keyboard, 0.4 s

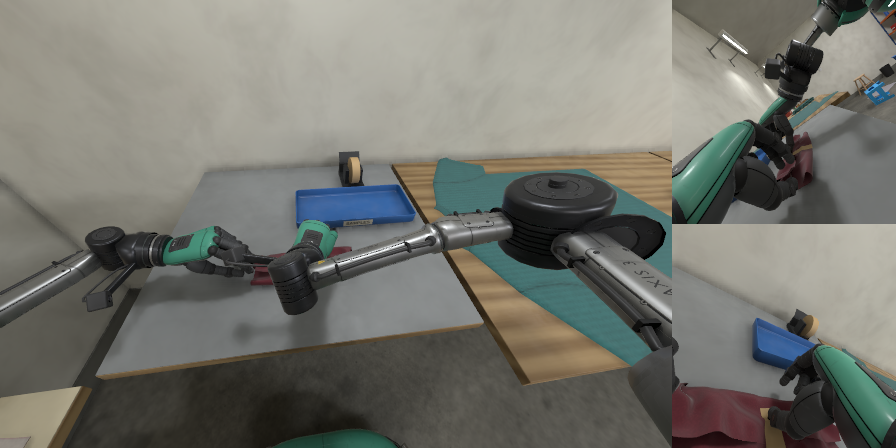R -51 400 335, -5 92 40, 21 -38 90, 17, tips 15 24 124, 16 70 126, 6 43 74, -10 40 66, -21 39 59. L -183 393 269, 67 74 8, -73 67 -9, 17, tips 15 -31 124, 24 -62 126, 6 -63 125, -10 -41 65, -22 -39 59. Base. Camera 431, 2 69 72, 100 -3 0

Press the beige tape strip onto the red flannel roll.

R> r4 z6 L> a2 r3 q1 z3 thumb 0 2 0 index 0 -3 0 middle 0 -3 0 ring 0 1 1
